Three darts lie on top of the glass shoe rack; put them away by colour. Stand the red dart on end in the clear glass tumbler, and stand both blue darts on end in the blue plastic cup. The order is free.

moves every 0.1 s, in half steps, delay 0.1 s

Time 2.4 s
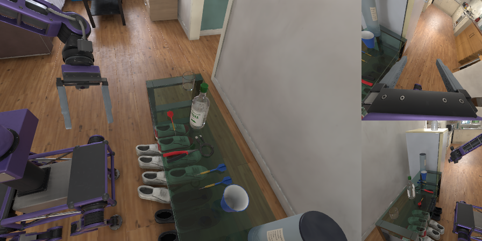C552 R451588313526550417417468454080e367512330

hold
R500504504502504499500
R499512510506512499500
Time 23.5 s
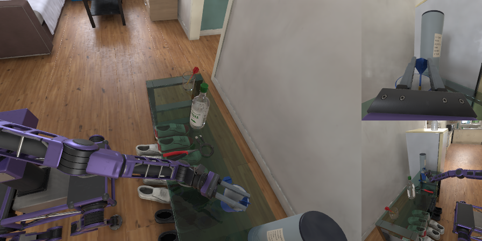C552 R561649283583475451451505413030e431623308

hold
hold
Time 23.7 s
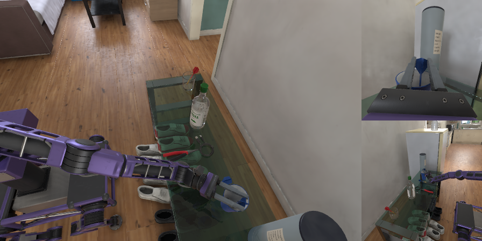C552 R561651283583475451450505413030e431624309

R500500500
hold
R500500500500500500514
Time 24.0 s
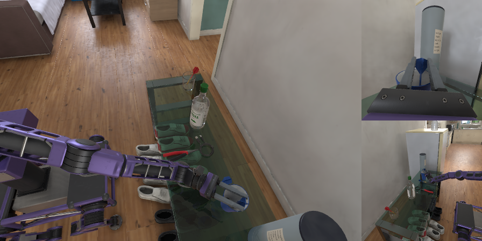C552 R561651283583475451450505413030e431624309

R500500500500500500510
hold
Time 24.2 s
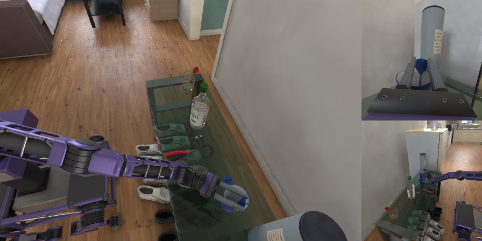C552 R561651283583475451450505413044e431624309

hold
hold
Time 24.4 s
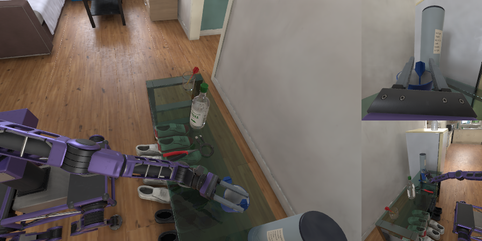C552 R561651283583475451450505413040e431624309

hold
hold
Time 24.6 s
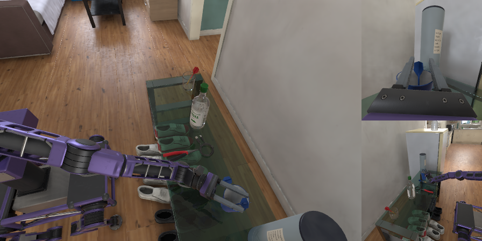C552 R561651283583475451450505413040e431624309

R495498503
R486492508
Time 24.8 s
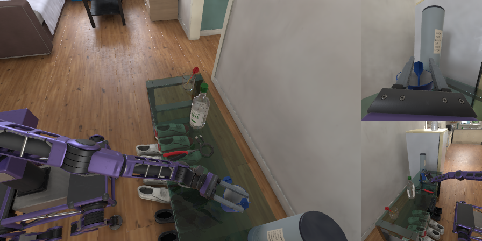C552 R561651284583475451450505413040e431623308

R469482519
R455474530501498502500
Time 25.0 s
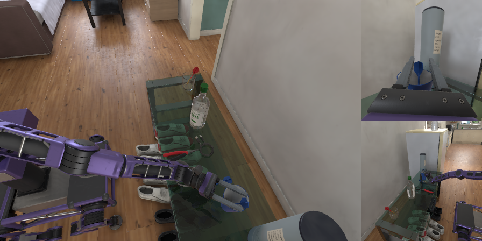C552 R559650285583475451450505413040e432617303

R449476543500488512500
R452484555497476523504
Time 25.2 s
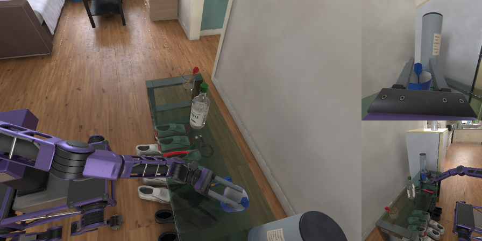C552 R554647289585477452452505412040e432606296

R458492561494466532500
R465500566492458537500
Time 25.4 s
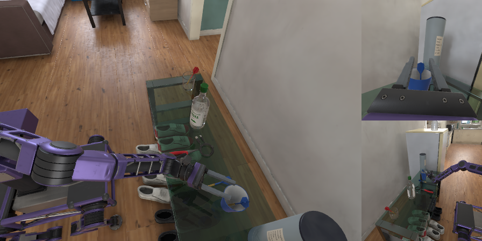C552 R549646295591485462461499408044e430594289

R472508562490456541500
R478516556485458544500
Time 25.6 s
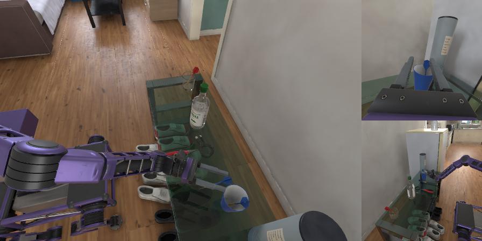C552 R545646302597498477477492403044e427583285

R484522550481462546500
R488526545481466549503
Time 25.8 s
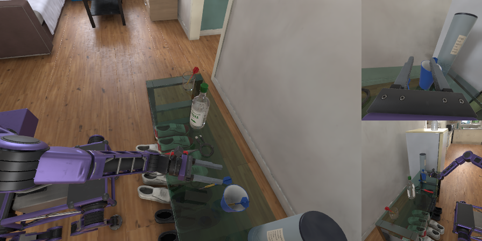C552 R543648308599513492494483402044e424575284

R494534536481474554500
R501542525480484556500
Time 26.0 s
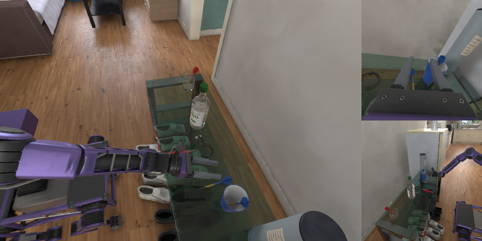C552 R542651312595531501509476403047e423568288

R510550513484494554500
R516556504490502548500
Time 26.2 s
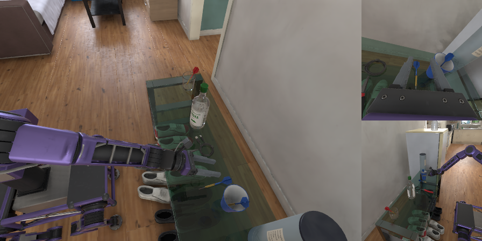C552 R542656314587550503519472406047e425564298

R527562498494508541500
R536562497498508532500
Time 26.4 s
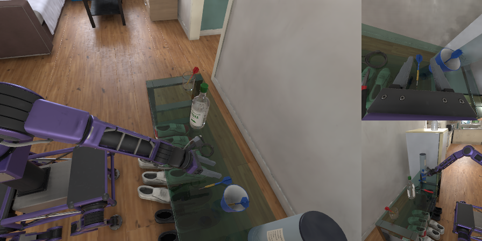C552 R545662314577564500522473406047e429567313

R532550499499506517500
R521536499498504508500
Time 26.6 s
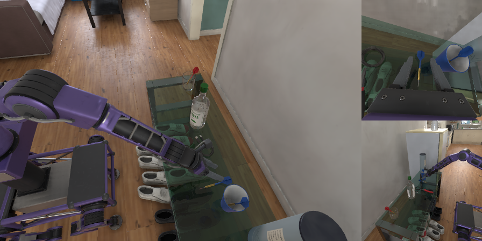C552 R549669314570571498523475406047e432575322

R509520499
hold
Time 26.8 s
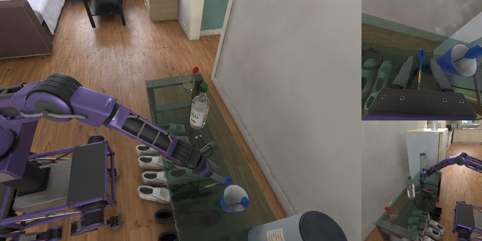C552 R551672314569573497523475406047e433579325

hold
R500502500
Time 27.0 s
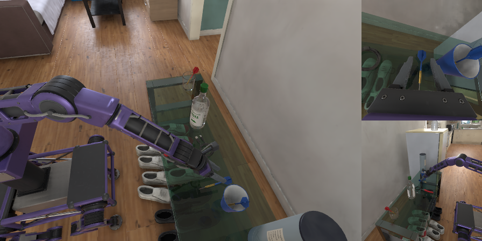C552 R551672314569573497522475406047e433579325

R502504499
R511510498499500498500
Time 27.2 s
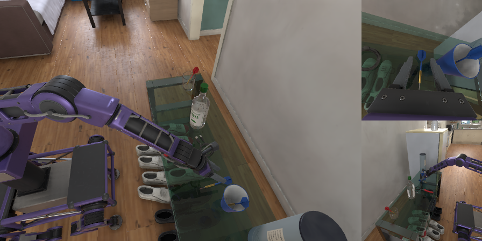C552 R551673314569573497522475406047e433579325

R521520499500500496500
R532532499
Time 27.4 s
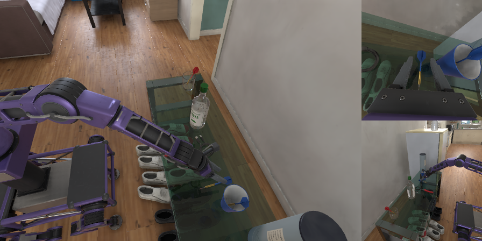C552 R553675314570572496522474406047e434583325

R542538496500502496500
R540538497
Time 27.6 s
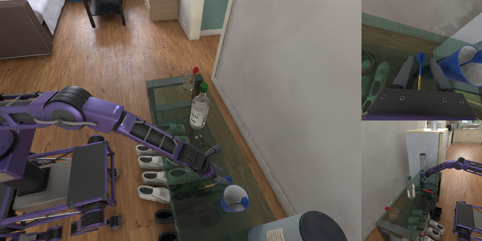C552 R557679314570571496521474406047e435593325

R534532498499500498500
R524522497
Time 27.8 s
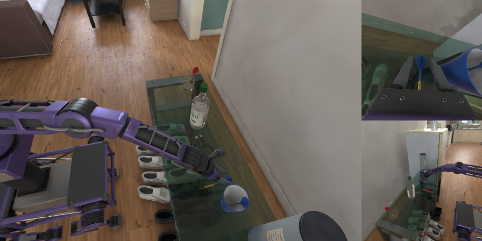C552 R561682313571571496521474406047e435604324

R514516501
hold
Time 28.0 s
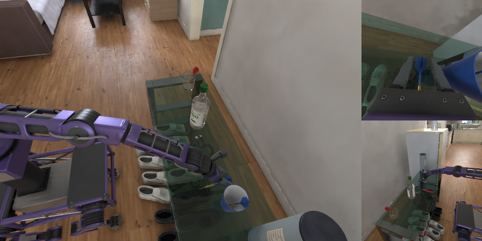C552 R563684314571571496521473406047e435610323

hold
hold
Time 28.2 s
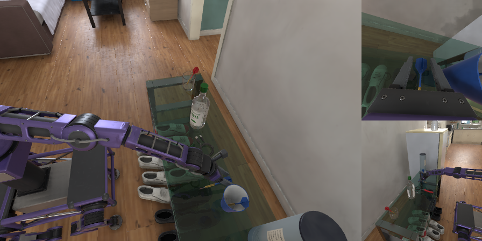C552 R563684314571571496521473406047e435611322

R500502500500500500470
R500500500
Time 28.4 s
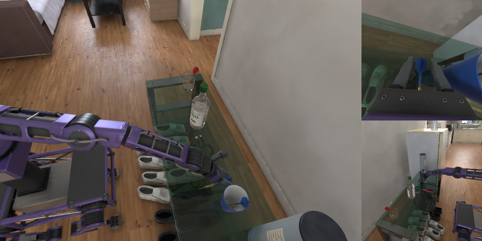C552 R563684314571571496521473406038e435611322

hold
hold
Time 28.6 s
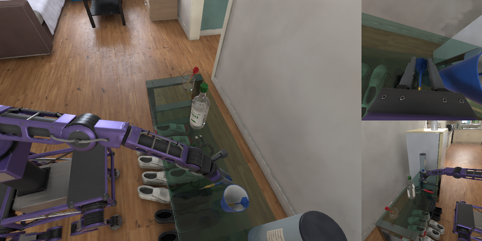C552 R563684314571570496521473406023e435611322

hold
hold
R486488499
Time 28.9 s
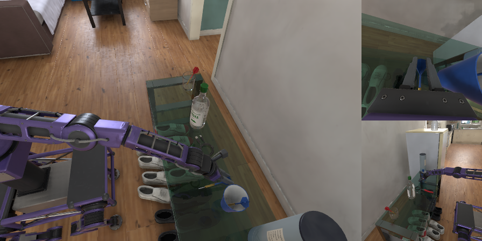C552 R563684314571570496521473406023e435611322

R472474501500500500490
R461458505
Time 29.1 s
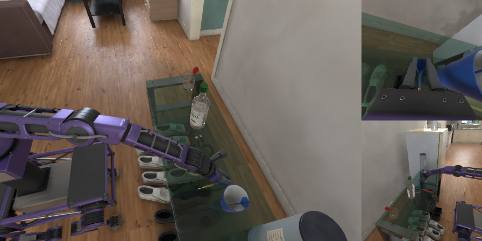C552 R560681314571570496521473406022e435600325

R448450503
R451452504
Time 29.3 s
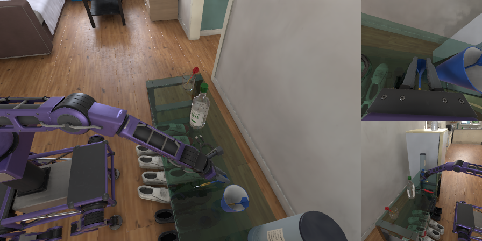C552 R555676314571570496521473406022e434586325

R473474505
hold
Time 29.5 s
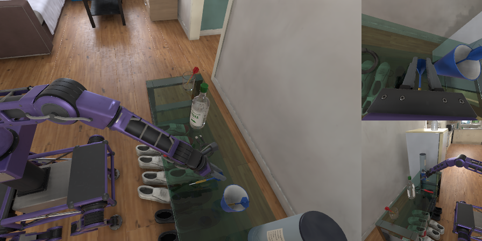C552 R551673314571570496521473406022e433579325

hold
hold
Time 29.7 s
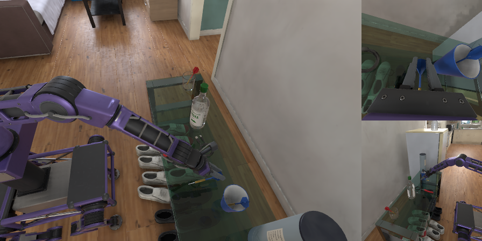C552 R551673314571570496521473406022e433579325

hold
R496484498501500497500
R493462497501502495500
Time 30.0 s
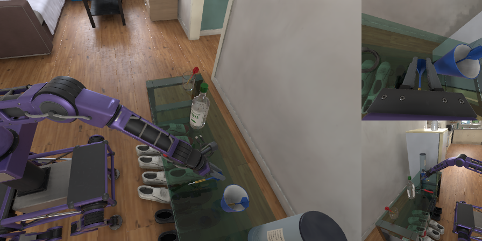C552 R551673314571570496521473406022e433578324

R493430492504506484500
R494408490507510473500
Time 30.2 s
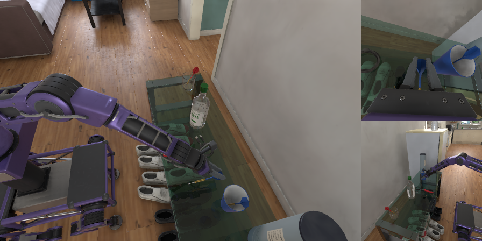C552 R551667314573568495519473405022e431571321

R502392476509512462500e469440395
R513388471512512451500e470470385
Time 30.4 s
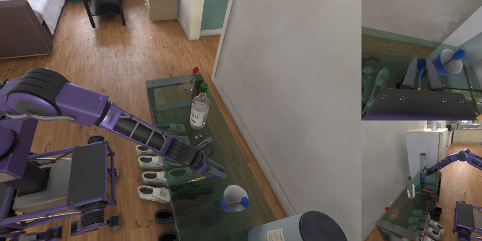C552 R550656312581559493511474404022e428564310

R525390461515512444500e477504390
R535392450517510440500e485528406
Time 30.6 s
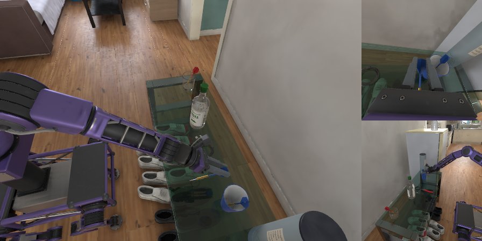C552 R551644308590543491502477403022e425564299

R543402443518508445500
R547414443515506451500
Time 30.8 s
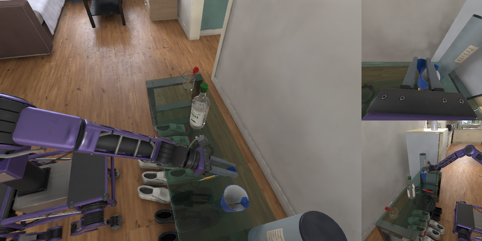C552 R555633303597523490494484401022e424568291

R541440456509504469500
R531468474505500485500
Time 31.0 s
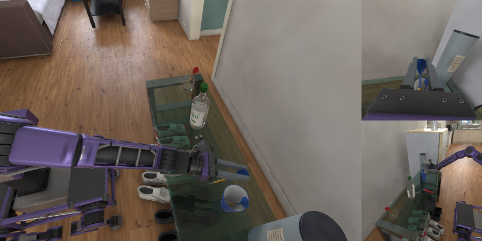C552 R561624297599508488489490401022e425572288

R517486490501500495500
hold
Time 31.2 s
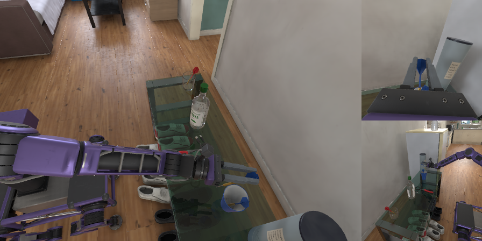C552 R563621295599505489489492401022e425574287

hold
hold
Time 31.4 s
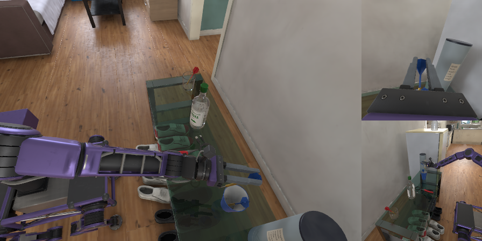C552 R564621295599504488489492401022e425574288

hold
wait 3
R504500500500500493500
